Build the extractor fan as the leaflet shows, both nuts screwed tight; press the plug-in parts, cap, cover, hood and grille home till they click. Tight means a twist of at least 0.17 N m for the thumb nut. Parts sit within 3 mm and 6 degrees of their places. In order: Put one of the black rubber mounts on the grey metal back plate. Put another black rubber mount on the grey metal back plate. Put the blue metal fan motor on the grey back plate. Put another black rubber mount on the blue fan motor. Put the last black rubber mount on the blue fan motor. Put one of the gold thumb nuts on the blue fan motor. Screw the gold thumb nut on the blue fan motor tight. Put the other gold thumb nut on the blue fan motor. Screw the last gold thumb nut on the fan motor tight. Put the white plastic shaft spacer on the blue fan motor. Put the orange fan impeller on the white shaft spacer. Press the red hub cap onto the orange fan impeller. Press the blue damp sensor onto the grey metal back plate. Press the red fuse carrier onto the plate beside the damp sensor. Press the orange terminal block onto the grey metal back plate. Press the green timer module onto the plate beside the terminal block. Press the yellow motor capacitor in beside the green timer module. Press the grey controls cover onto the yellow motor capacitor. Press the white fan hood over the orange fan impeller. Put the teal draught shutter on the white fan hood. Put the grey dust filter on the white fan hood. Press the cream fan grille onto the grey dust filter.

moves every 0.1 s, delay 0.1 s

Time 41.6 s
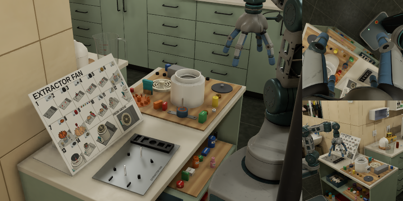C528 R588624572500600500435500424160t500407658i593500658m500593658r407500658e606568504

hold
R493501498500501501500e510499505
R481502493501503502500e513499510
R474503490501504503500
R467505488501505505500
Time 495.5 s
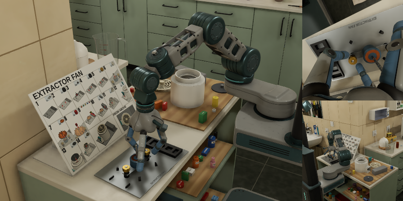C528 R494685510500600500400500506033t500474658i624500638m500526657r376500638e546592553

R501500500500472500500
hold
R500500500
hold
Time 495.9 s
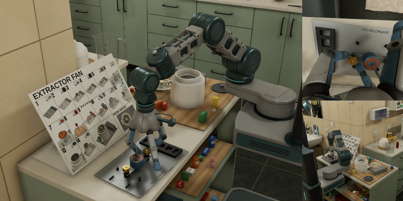C528 R494685510500600500404500472033t500474658i624500638m500526657r376500638e546593554

R500500500500500500500
hold
Rt500506500i501500499m500494501r496500496
hold
Rm500494500r496500496
Rm500491498r497500497
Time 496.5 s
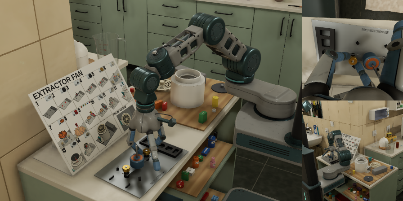C528 R494685510500600500404500472023t500479658i625500637m500522658r373500635e546593553

Rm500491498
Rt500501499m500491497
Rm500490497
Rt500502498
Rt500503498
Rt500504498m500491496
Rt500505498
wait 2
R501500501500514500500
R501500501500529500500
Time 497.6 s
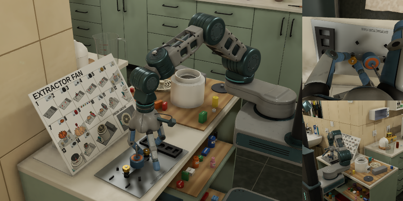C528 R494685510500600500404500472020t500480657i625500637m500519659r371500633e546593553

R501500501500535500500
R501500500500535499500t500501501
R501499500500535499500
R501499500500535500500t500502501e500502500
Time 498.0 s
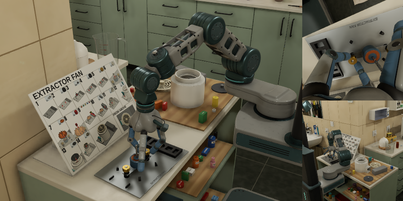C528 R494685510500600500402500518021t500479657i625500637m500519659r371500633e546592553

R501500501500535500500t500503500
R501500501500534500500t500504498
R501500500500534500500t500505497
R500500499500535500500
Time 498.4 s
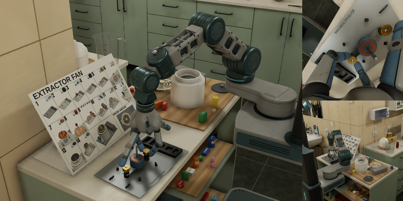C528 R494685511500600500424500565021t500479659i625500637m500519659r371500633e546593553

R500500500500535500500
R500500500500534500500
R501500500500534500500
R501500500500532500500e501503501
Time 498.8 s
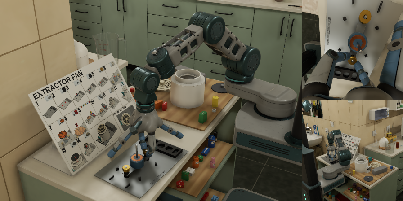C528 R494685510500600500466500594020t500479658i625500637m500519659r371500633e546592553

R500499500500520500500
R500500500500507500500
hold
hold
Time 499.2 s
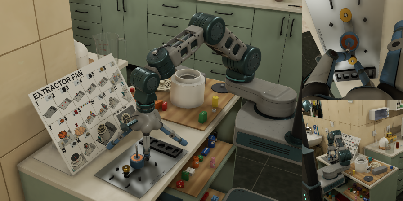C528 R494685510500600500496500600020t500480658i625500637m500519659r371500633e546593553

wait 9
Rt500501500m500495498
R500499500500497500500t500501500m500501500
R500499500500480500500t500498500m500502500
R500500500500462500500t500496500m500504500
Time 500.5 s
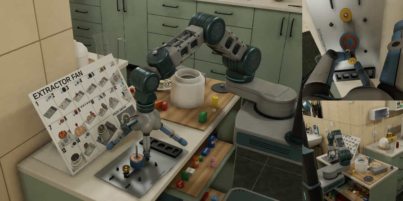C528 R494685510500600500494500600021t500479658i625500637m500519659r371500633e546593553

R500500500500454500500t500492499m500509499r501500501
R500500500500452500500t500495499i499500501m500507498r503500503
R500500500500451500500t500499500m500503499r504500504
R500500500500452500500
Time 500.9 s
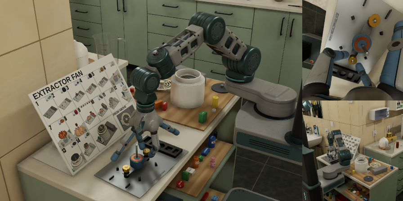C528 R494685510500600500436500577035t500472657i625500637m500527658r372500634e546592553

R500500500500452500500m500499500r502500502e501504501
R500501500500452500500t500501500
R501500500500452500500r501500501
R500499500500455500500
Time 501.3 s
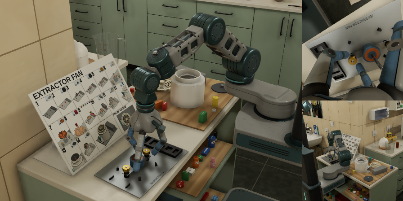C528 R494685510500600500401500515034t500474658i624500638m500527658r375500637e546593554

R500500500501472500500
R500500500501490500500
hold
hold
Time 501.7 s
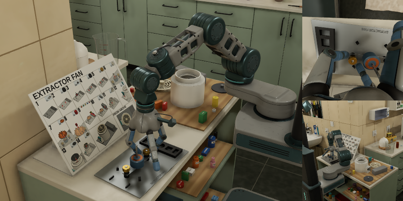C528 R494685510500600500404500472033t500474658i624500638m500527658r376500638e546593553

Rt500506500i501500499m500494501r498500498
hold
Rm500493500
Rm500491498
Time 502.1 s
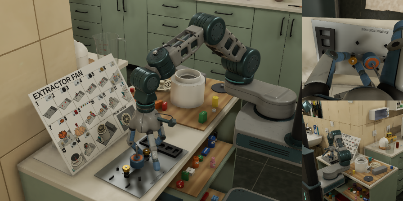C528 R494685510500600500404500472024t500479658i625500637m500522659r374500636e546593553

Rt500502499m500490497
Rt500502498m500489496
Rt500503497
Rt500504497m500491496
Rt500505498
Rt500506498
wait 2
R501500501500514500500
R501500500500529500500
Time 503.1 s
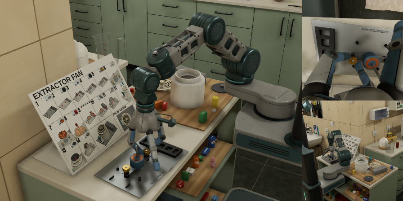C528 R494685510500600500404500472021t500480657i625500637m500519659r374500636e546593553

R501500500500534499500
R500500500500534499500
R500500501500535500500
R500499501500535500500e501501502
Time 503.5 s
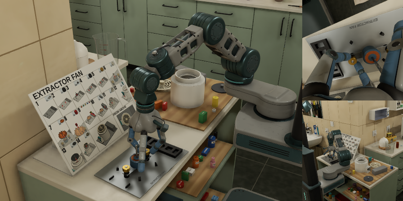C528 R494685510500600500402500518020t500481657i625500637m500520659r374500636e546592553

R500499500500535500500t500499501
R500500499500535500500t500499502
R500500500500534500500t500499502
R501500501500534500500t500501501
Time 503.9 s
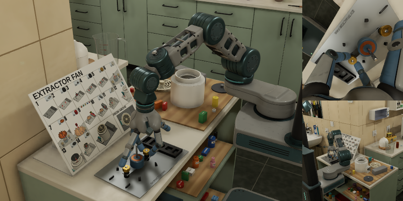C528 R494685510500600500424500565021t500479658i625500637m500519659r374500636e546593553

R502500500500534500500t500503499
R501500499500534500500t500506497e501502501
R501500499500534500500
R501499500500532500500
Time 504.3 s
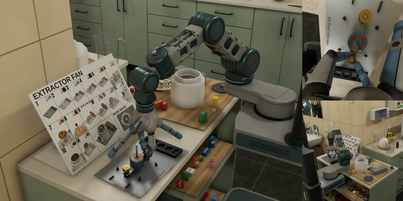C528 R494685510500600500466500594020t500479659i625500637m500518658r374500636e545593553

R500500500500521500500t500502498
Rt500503497
hold
Rt500505497
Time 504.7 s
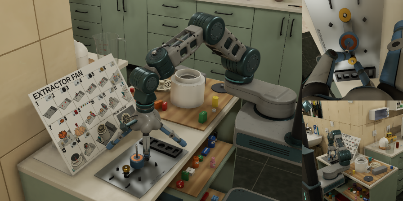C528 R494685511501600500497500600021t500479658i625500637m500518658r374500636e545592553

Rt500504498m500494498
Rt500501500m500498499
R500499499500497500500t500498501m500501500
R500499500500480500500t500496501m500503500
R500500500499462500500t500495500m500505500
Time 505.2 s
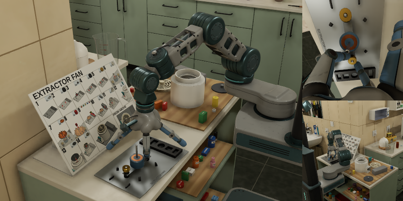C528 R494685510501600500495500600022t500478657i625500637m500519659r374500636e545593553

R500500500499453500500m500508499r501500501
R500500501500451500500t500499500i499500501m500506499
R500500500500451500500m500503499r502500502e502503502
R500500500500452500500m500500499
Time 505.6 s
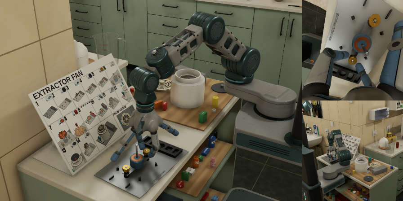C528 R494685510500600500436500577034t500474657i625500637m500526658r374500636e545592553

R501500501500452500500m500499500
R501500499500452500500
R500500500500452500500
R500500500500455500500
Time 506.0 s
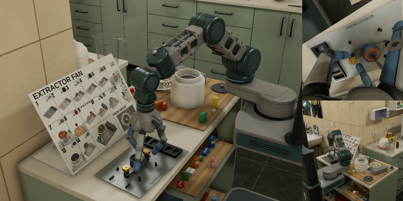C528 R495685510500600500401500515033t500474658i624500638m500526658r376500638e546593553

R500500500500472500500
R500500500500490500500
R500500500
hold
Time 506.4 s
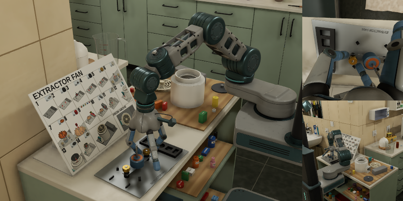C528 R494685510500600500404500472033t500474658i624500638m500526658r376500638e546593553

Rt500506500i501500499m500494501r498500498
hold
Rm500493500
Rm500491498
Rm500489496
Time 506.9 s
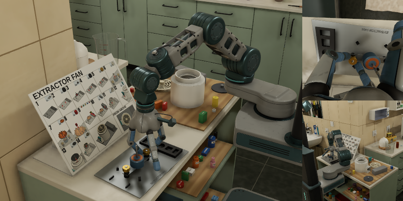C528 R494685510500600500404500472022t500479658i625500637m500521659r374500636e546593553

Rt500502499
hold
Rt500504498
hold
Rt500505497
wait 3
R501499500500514500500
R501499500500529500500e501502501
R501499500500535500500
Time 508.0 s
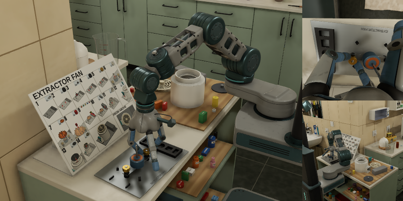C528 R494685510500600500402500480021t500480657i625500637m500520659r374500636e546592553

R500500501500535500500
R500500501500535500500
R500500501500535500500
R500500501500535500500
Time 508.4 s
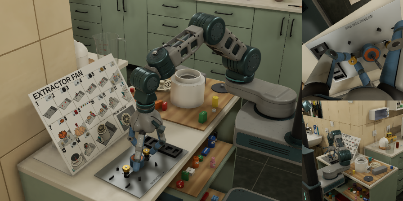C528 R494685510500600500405500531020t500480656i625500637m500520659r374500636e546593553

R500500500500534500500
R500500500500534500500
R500500500500535500500e501502501
R499499499500535500500t500500502
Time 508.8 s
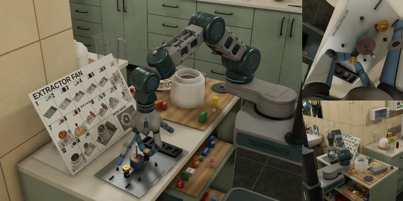C528 R495685511500600500433500574020t500480656i625500637m500519659r374500636e546592553

R499499499500534500500
R500500500500534500500t500500502
R501500500500532500500t500502500
R501500500500520500500t500504499
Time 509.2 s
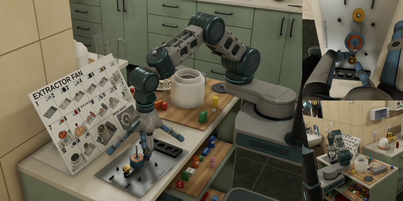C528 R494685511500600500478500598021t500478659i625500637m500518658r374500636e546592553

Rt500506496
hold
R500500499500500500500
Rt500502499
